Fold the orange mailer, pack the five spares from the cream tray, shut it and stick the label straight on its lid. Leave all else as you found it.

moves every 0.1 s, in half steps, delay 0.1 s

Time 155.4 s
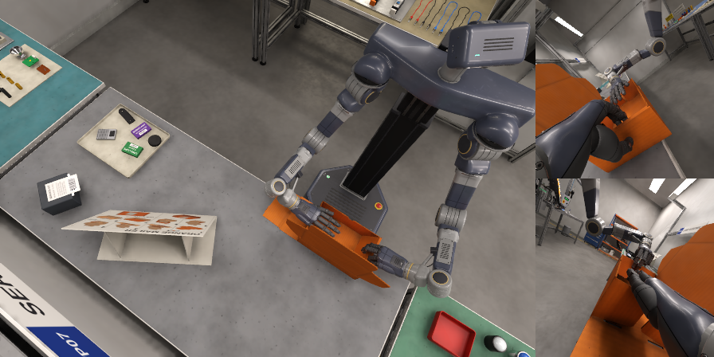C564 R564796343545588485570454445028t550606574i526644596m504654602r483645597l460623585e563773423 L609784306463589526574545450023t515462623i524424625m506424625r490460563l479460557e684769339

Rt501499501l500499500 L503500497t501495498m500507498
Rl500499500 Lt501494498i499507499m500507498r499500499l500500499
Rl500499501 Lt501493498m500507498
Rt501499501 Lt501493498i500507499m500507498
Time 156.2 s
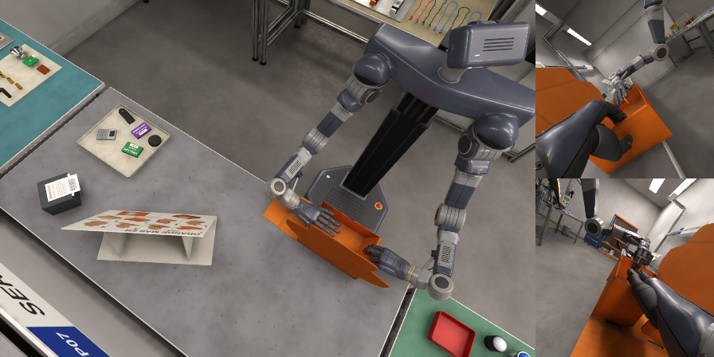C564 R564796343545588485570454445028t550605574i526644596m504654602r483645597l460622586e563773423 L609784306460588527572548450015t516459622i523429625m507429625r490459561l479460555e684769339

Lt501488495i499508498m499508497
Lt501487495i499508498m500508497r500500499
Lt501486494i500509498m500509497l501500499
L499498501496500493500
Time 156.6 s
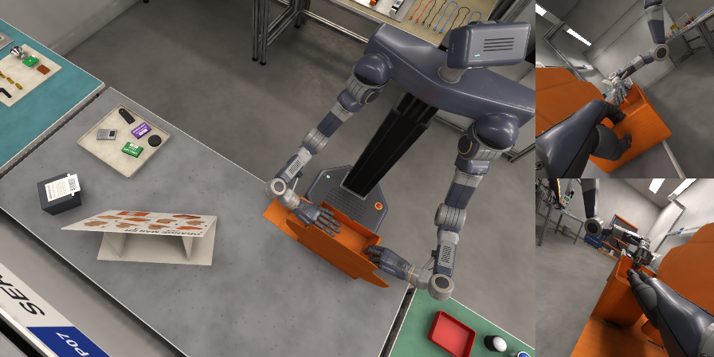C564 R564796343545588485570454445028t550605574i526644596m504654602r483645597l460622586e563773423 L609784306460588527572548450013t516457621i523430625m506430624r490459560l478459555e684769339

L494498503484500477500t502484494i499510498m500510497e507490487
Rl499500500 L492496506475500463500t502483493i499510498m500510497r500499499
L492496506470500459500t502481492i499510498m499510497l500500499
L490500507472500457500t502479490i499511497m499511497r500499499
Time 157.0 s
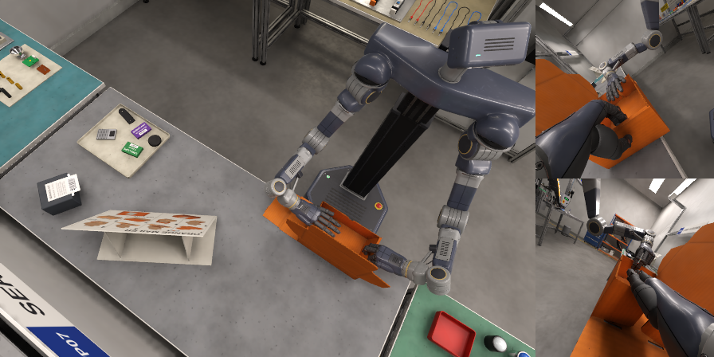C564 R564796343545588485570454445028t550605574i526644596m504654602r483645597l460622585e563773423 L609784306482598511581521444011t516458622i524432625m506432624r490458559l479459554e684766335

L490504507472500457500t503477489i499511497
L493506504478500468500t503475487i499511497m500510497r500500499
L500506500496500493500t503472486
Rl500501500 L504506498510500512500t503471485
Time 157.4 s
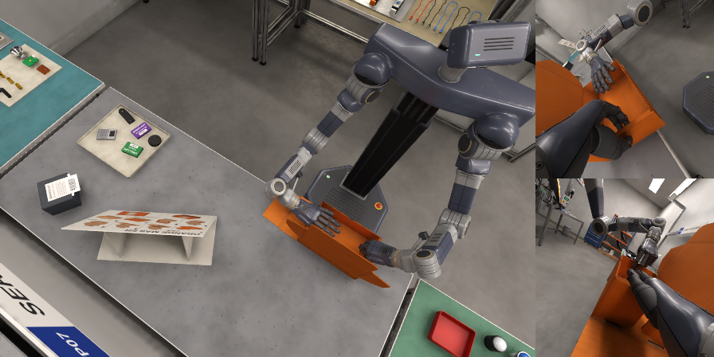C564 R564796343545588485570454445028t550605574i526644596m504654602r483645597l460623585e563773423 L608783307502600498582497443011t516460623i524434624m506433623r490458558l478459553e682763331

L506506497515500519500t503470484i498511498m500511497l500499499
L506506497516500521500t504469483i498512497r500499499
Rl500501499 L506504497515500522500i498513496m499512496
L504504498516500523500t504470483i498515496m499514495
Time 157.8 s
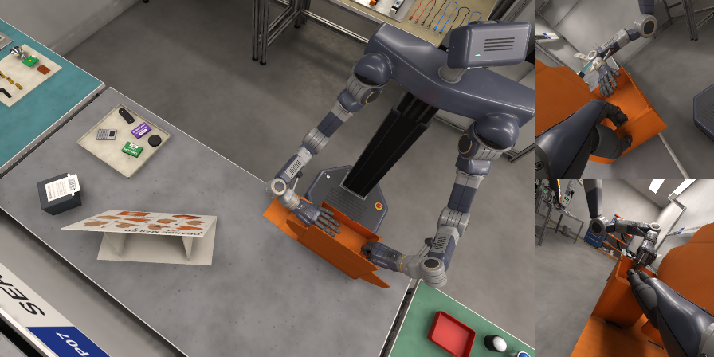C564 R564796343545588485570454445028t550605574i526644596m504654602r483645597l460624584e563773423 L609783306486599509581517444011t516457623i523432625m507432624r490457558l478458552e683766335

L504504498519500526500t504470482i498516495m499515494r500500499
Rl500499501 L504504498519500529500
L504502498521500530500t504469482i498518494m499517493l500500499
L501502499517500526500
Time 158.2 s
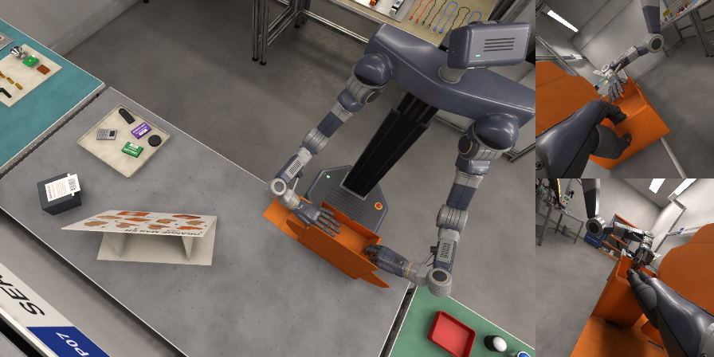C564 R564796343545588485570454445028t550605574i526644596m504654602r483645597l460624584e563773423 L610784306466591523575541448010t515455621i523431625m506431625r490457557l478458552e684768338

L500500500509500514500i498520494m499519492r499499499
Rl500499500
L497498503501500501500
Rl500499501
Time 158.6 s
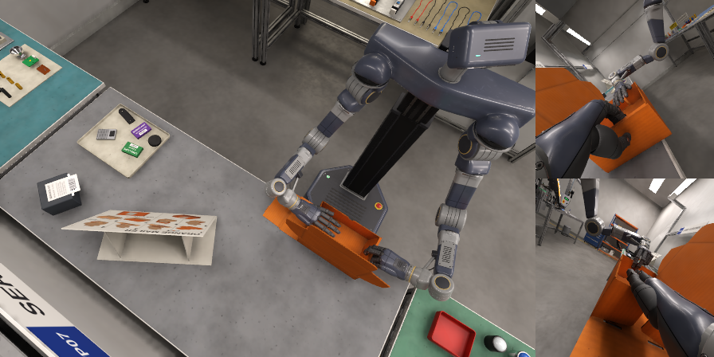C564 R564796343545588485570454445028t550605574i526644596m504654602r483645597l460623585e563773423 L610784306460588527572548450009t515454621i524431626m506430626r490457556l478458551e684769339

Lt505472484i498520493m500520491
Rl500501500
Rl500499501 L496500504497500494500t502482491i499513496m500512495
L490502507487500479500t500497499i499502500m499502500
Rl500499500 L486504512476500467500t500501500i500498500m499499500
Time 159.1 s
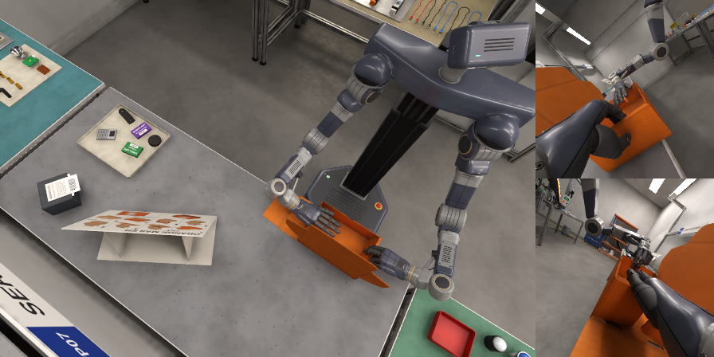C564 R564796343545588485570454445028t550605574i526644596m504654602r483645597l460623585e563773423 L610784306464590525574544450010t516455621i524431625m506431626r489457556l478458551e684768338

Rl500499500 L483508512472500460500t500502500i500497500m499497500e498486479
Rt501500500l500500499 L483512512474500460500i500497500
Rl500501500 L485510510479500467500i500499500
Rl500502499 L488512510481500471500i500502500m500502500
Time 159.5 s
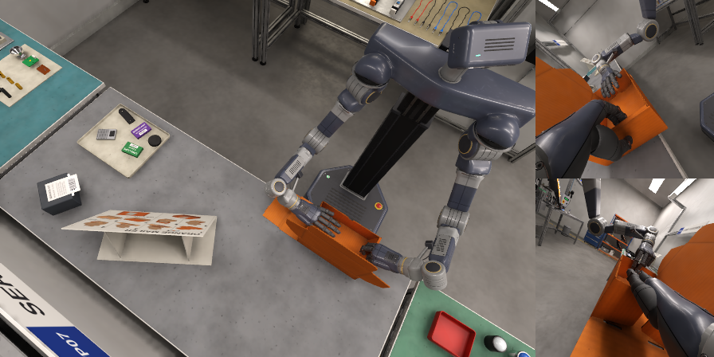C564 R564796343545588485570454445028t550606574i526644596m504654602r483645597l460622585e563773423 L608785307490599506582512444019t515461623i524428626m505428626r489457556l478458551e683765334

L488514510482500472500t500494498i500505500m500504500
Rl500499501 L489514509485500475500t500492497m500505500
Lt500490497r500500501
Rt500499501 Lt501488496
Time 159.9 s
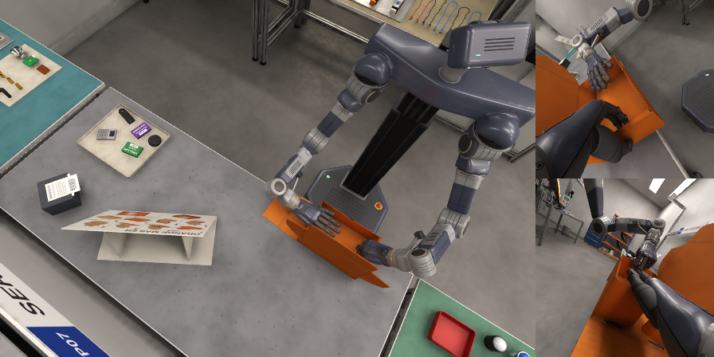C564 R564796343545588485570454445028t551606574i526644596m504654602r483645597l460623585e563773423 L607787307508599494582490444018t515465623i524432626m505432626r489456555l478458551e680763331

Lt501487495
Lt501486495
Lt501491497i499507498m501506497r500503510l501502508
Rt501499501 Lt503478491i498514496m500514494r500503508l501502506
Lt505465482i497521493m500520491r500501504l501501503
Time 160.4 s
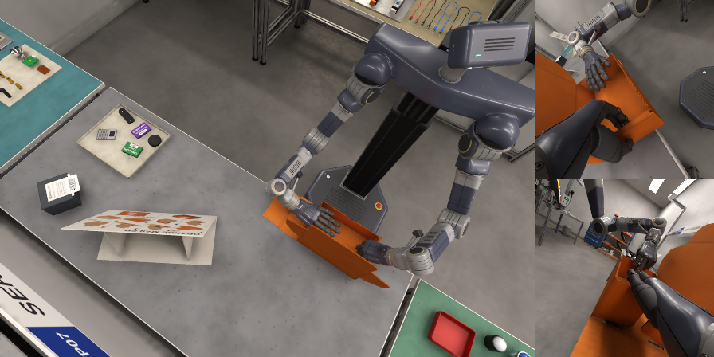C564 R564796343545588485570454445028t549606574i526644596m504654602r483645597l460622585e563773423 L607786307508599493582490444015t515465623i523435625m506435624r490459559l478460556e680763331

Rl499500500 Lt505463480i498518494m499517493r500499500l501499498
Rt501499501 Lt506462479r500499498
Lr500499498l501499498
L497508503500500497500m500514494l500500498
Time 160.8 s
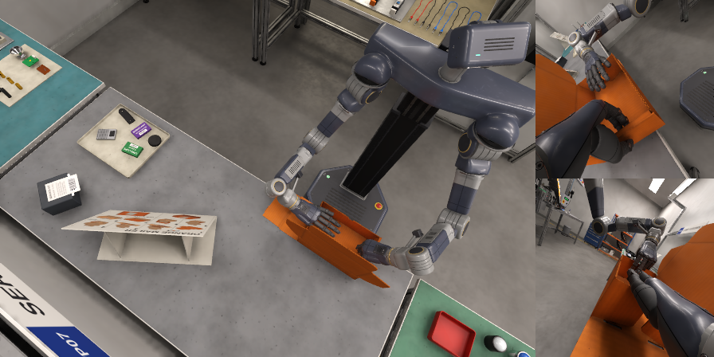C564 R564796343545588485570454445028t549606574i526644596m504654602r483645597l460623585e563773423 L607787308508599494582490444011t515465623i523439624m505439623r490457557l479459554e680763331

Li498513495m500512495r500500499l500500498
Rt502499501 L499506501503500503500
L503504500510500512500l500499498
L506502497516498521500
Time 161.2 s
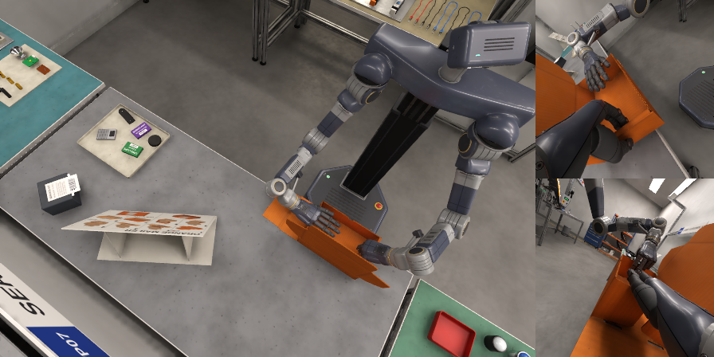C564 R564796343545588485570454445028t549605574i526644596m504654602r483645597l460623585e563773423 L607786307505600495582493443009t515464623i523441624m505441623r490456556l478459552e681764332

L510502495519498523500t505462479
L511502494521498525500m500509496r500501499
Rl500500501 L512502492521496525500t505462478i499510496
L514502491522496526500m500508496r500501499
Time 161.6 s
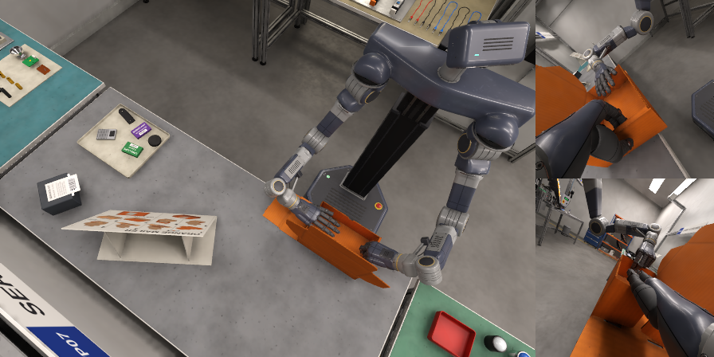C564 R563796343545588485570454445028t549605574i526644596m504654602r483645597l460623585e563773423 L608785307487599507580515442008t515464623i523441624m506441624r489455557l478458551e683766335

L514502491525496529500m500509495
Rl501498502 L514504491527496530500
Rl501497503 L512504492527496530500t505464479i498512495m500511494r500501499
Rt501500500l501498502 L511504494524496525500t505462479i498517494m499516493
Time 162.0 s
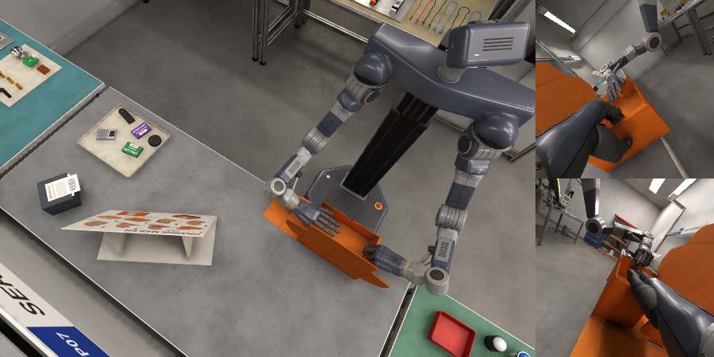C564 R563796343545588485570454445028t549605574i526644596m504654602r483645597l461621587e563773423 L608785307465591522574541447008t515461622i523438625m506438625r489455559l478458551e684769339

Rl500501499 Li498518493m499517492
Rl499502498 L506500497507498504500t504465480i497520492
Rt501499501l499502498 Lt504466481m499520490
Rl499501498
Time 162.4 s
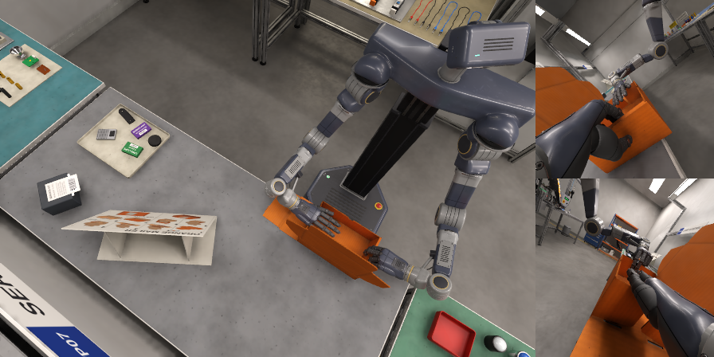C564 R564796343545588485570454445028t550606574i526644596m504654602r483645597l460623585e563773423 L609785306460588526572548450007t515459622i524437625m507437626r489455558l478458551e684769340

Rl500499500
Rl500497502
Rl499501497
Rl499503495
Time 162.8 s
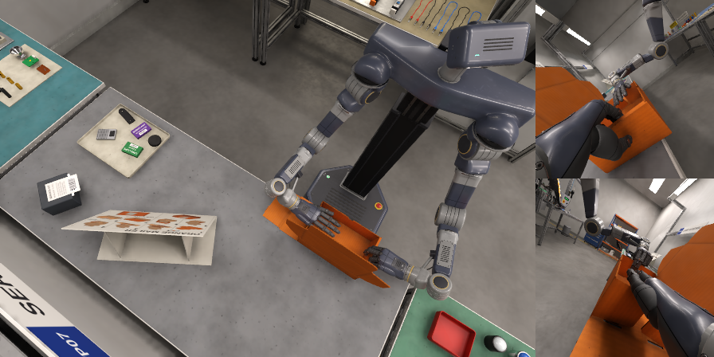C564 R564796343545588485570454445028t550605574i526644596m504654602r483645597l461620589e563773423 L609785306460588526572548450007t515459622i523437625m508438626r489455558l478458551e684769340

Rl499504494
Rl499503494 L503498500500500494500
Rl499502495 L500494503491500483500
Rl500502495 L497492503483500471500
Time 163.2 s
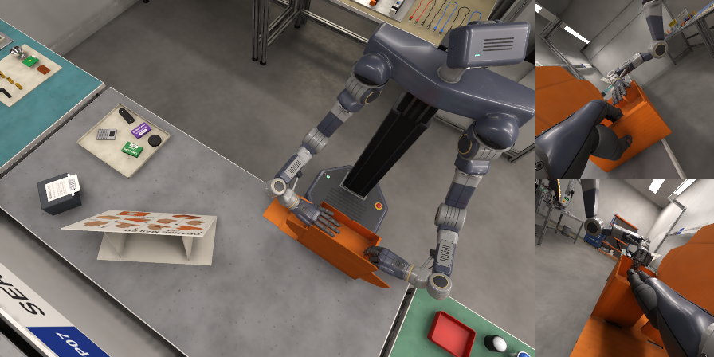C564 R564796343545588485570454445028t550605574i526644596m504654602r483645597l460622586e563773423 L609785306465591522575542449004t515458622i523439625m508439625r489456557l478458551e684769339

Rl500502495 L496492504482500467500t505467481i498518493r500501498e501482476
Rl500500497 L495494506480502468500
Rl500500498 L493498507480502468500t505470481m497520489
Rl499501498 L492502509480502468500
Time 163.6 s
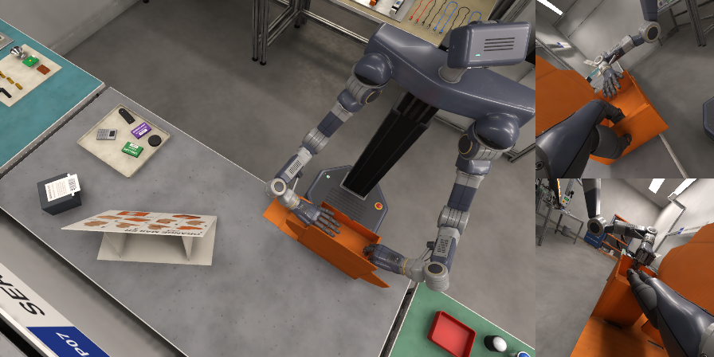C564 R564796343545588485570454445028t550605574i526644596m504654602r483645597l460624582e563773423 L609784306487599508582515445003t516456622i524439625m510439626r490458553l478458551e684766335

L492504509482502470500
Rl500501500 L493504507483502474500
Rl500500501 L497512506t504466480i497514494m494517491
Rl500499502 L499518504
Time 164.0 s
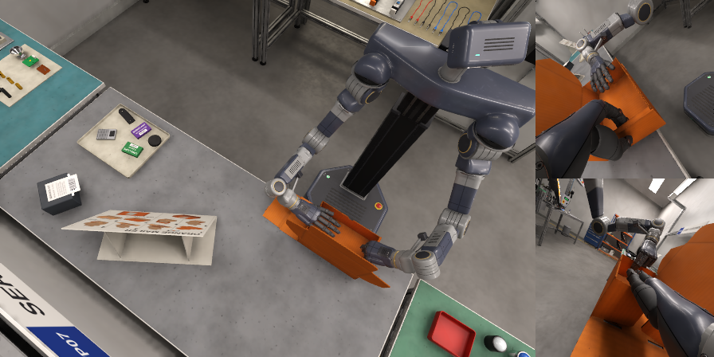C564 R564796343545588485570454445028t550605574i526644596m504654602r483645597l460625581e563773423 L608785307503600496583495444003t516460623i524442624m508441624r490457555l478458551e682763332

Rl500499502 L497524503500500497500t505465479i497513495m497515493
Rl500499502 L497526503t506465480m502512495
Rl500499502 Lt506466480i497516493m503515492
L497526503
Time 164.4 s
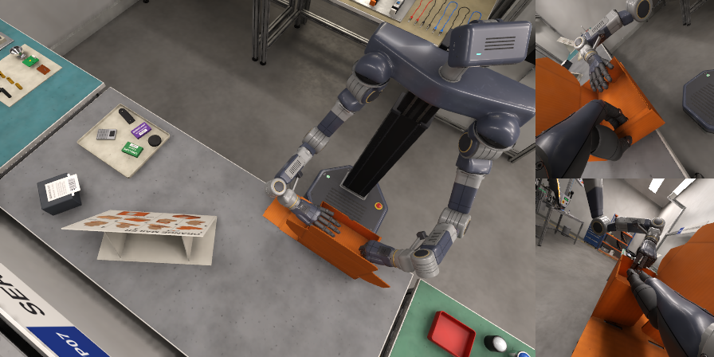C564 R564796343546588485570454445028t550605574i526644596m504654602r483645597l460624583e563773423 L608785307503600496583495444003t515459622i524441624m505441624r490457555l478458551e682763332

Rl500499502
hold
Rl500501500
Rl500499501 L500524503503502500500t504470484i497512495m499512495
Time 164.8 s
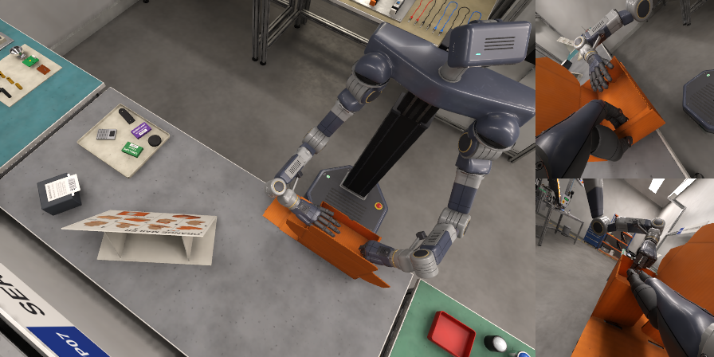C564 R564796343545588485570454445028t550605574i526644596m504654602r483645597l460624584e563773423 L608785307503600496583495444003t515460623i524442623m507442623r490457555l478458551e681763332

Rt501500500l500499502 L501524501507502507500t503475488i497510497m499509497
Rl500499501 L503522500512500514500t503478491i498508498m499507498
Rl500499501 L504522498513500515500t502480492i499507498m499506498
Rt501499501l500499501 L503524500510500510500t502482493i499506498m500505498
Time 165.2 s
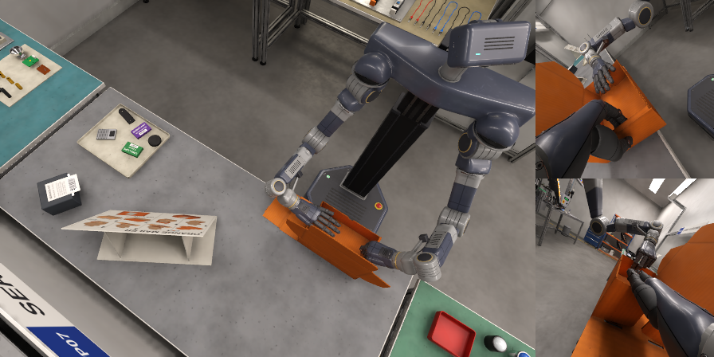C564 R564796343545588485570454445028t550606574i526644596m504654602r483645597l460622586e563773423 L608785307494600502582506443004t515461623i523442624m506442623r489456556l478458551e683765334

L501524501503498497500t502484494i499504498m500504498
Rl500501498 L497524503495498487500t502485495i499504499m500503499
L495524506492498482500t502484494m500504498
Rl500502498 L495522506494498483500t502481493i499506498m500505498
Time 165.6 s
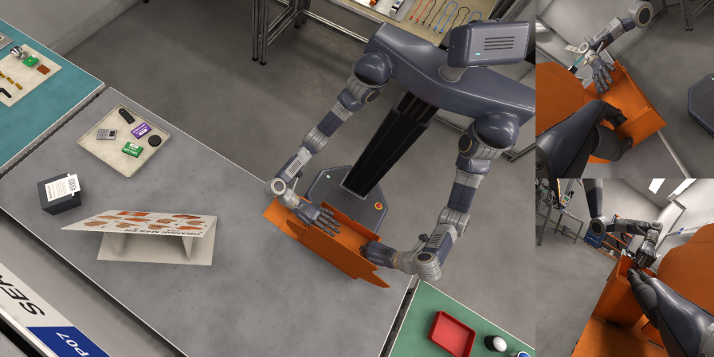C564 R564796343545588485570454445028t550606574i526644596m504654602r483645597l461620588e563773423 L608786307500600497583498444005t516462623i523442624m506442623r490457554l478458551e682764333

hold
Rl499502496
Rl499501497
Rl499501497
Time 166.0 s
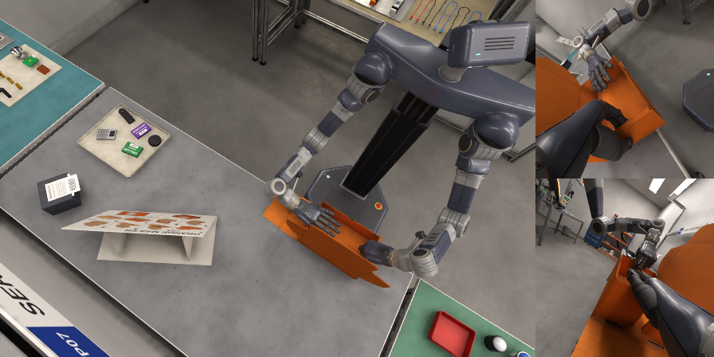C564 R564796343545588485570454445028t550606574i526644596m504654602r483645597l460622587e563773423 L608786307503600495583494444005t515462623i523443624m506443623r490457554l478458551e681764332

Rl499502496 L500516503504500498500t501488496i500503499m500503499
Rl499502495 L501510501506500503500t500498500i500501500m500501500
Rl499503494 L501504501509500505500t500501500i500499500m500499500r500500501
Rl499504493 L504498501509500508500t500502500i500497500m500497500r500500499
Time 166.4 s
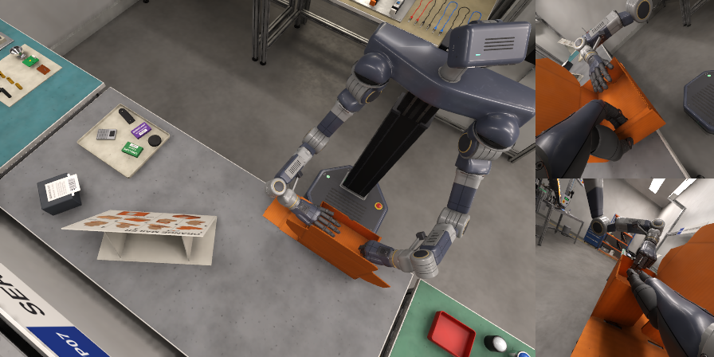C564 R564796343545588485570454445028t550606574i526644596m504654602r483645597l460622586e563773423 L608786307502600497583497444006t515463624i523442624m506442623r490457555l478458551e681764332

Rl499504493 L506484500509500508500t500503499i500496500m500496500r500500499
Rl499504492 L504464498t500508500i500493501m500493501r500501501l500501501
Rl499503493 L503448497t500510500i500492501m500492501r500503503l500500503
Rl499503493 L501444499t500508501m500494502r500502505l501501503e499478475
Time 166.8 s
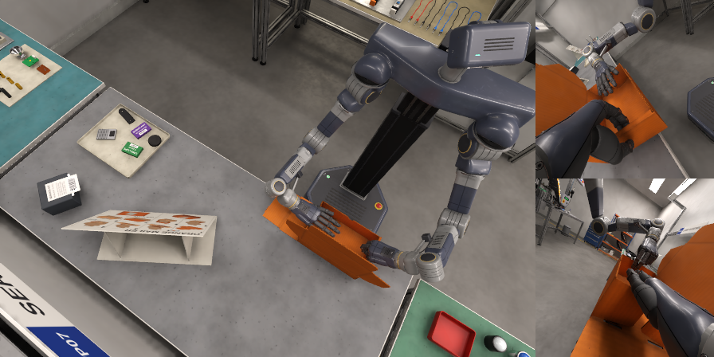C564 R564796343545588485570454445028t550606574i526644596m504654602r483645597l459626581e563773423 L609779307498600502583503444021t515471624i523435625m506435624r490458556l477459552e681763331

Rl499503493 L500452500m500496501r500502508l501502506
Rl499503493 L500476500t500502500i501498500l501501503
Rl499503493 Lt500501500l500500503
Rl499502494 L499500501r500500502l501500502
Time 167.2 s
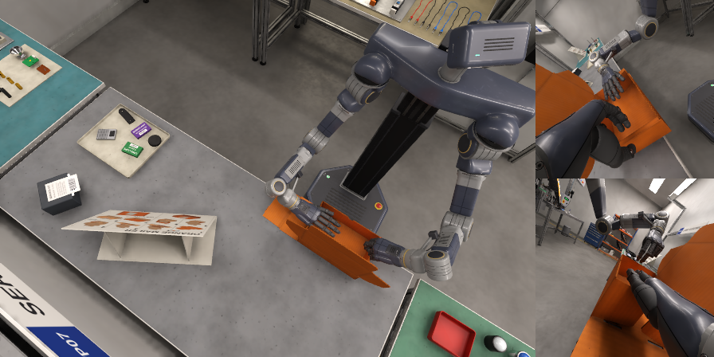C564 R564796343545588485570454445028t550606574i526644596m504654602r483645597l459628577e563773423 L609772307498600502583503444029t515475624i524431625m507431625r490460563l478460557e681760328

Rl500501495 Lr500500502l500500502
R500498503503502497500l500501496 Lr500500502
R490458499501506496500 Ll500500501
R476426505500506497500l500498502 L489496506500492500500
